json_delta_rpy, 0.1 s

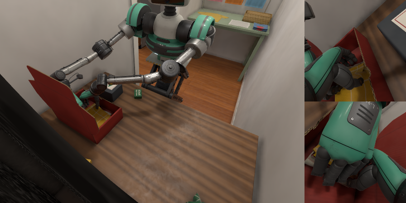R 638 -205 51, 14 -2 -99, 15 99 0, 50, tips 15 14 125, 21 79 126, 4 79 125, -13 80 122, -28 82 110. L 551 -201 50, 14 2 -99, -14 99 0, 52, tips 15 -14 124, 21 -81 126, 4 -80 126, -12 -78 122, -28 -82 109. Base. Camera 911 386 694, -63 -34 -70, -51 86 4

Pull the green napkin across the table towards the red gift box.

{"right": {"grip": 0.54}}
